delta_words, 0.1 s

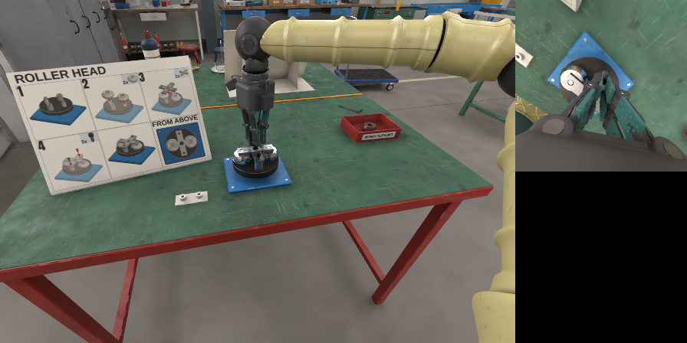R -5 340 563, 0 100 0, 77 0 64, 8. Camera 1264, 0 64 77, 100 0 0

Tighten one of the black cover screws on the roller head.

R left 1 near 1 cw 5 close 8
